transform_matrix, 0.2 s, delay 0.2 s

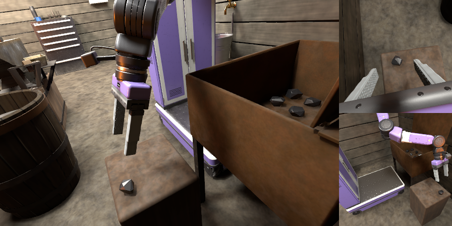R 505 -620 159, 3 -37 -93, -100 -8 0, 83. Camera 852 -635 406, -79 32 -51, 45 88 -13
matrix: 0.077 -0.997 0.031 0.505 -0.924 -0.083 -0.374 -0.620 0.376 0.000 -0.927 0.159; gripper: 0.083

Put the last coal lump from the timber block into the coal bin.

matrix: 0.078 -0.996 0.031 0.505 -0.923 -0.084 -0.374 -0.621 0.376 0.000 -0.927 0.150
